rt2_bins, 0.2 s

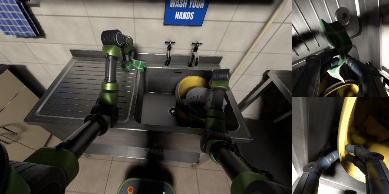R 765 -404 879, 40 -1 -91, -47 86 -22, 8, tips 0 -8 145, 12 18 146, -12 17 146. L 783 157 1046, 31 -7 -95, 86 -41 31, 0, tips 0 10 145, 12 -6 147, -12 -7 146. Camera 112 6 1513, 62 5 -78, 9 -100 0

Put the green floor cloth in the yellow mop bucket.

0 128 128 128 128 128 128 255 128 128 128 128 128 128 128 128 128 127 126 129 128 128 127 255 128 128 128 128 128 128 128 128 128
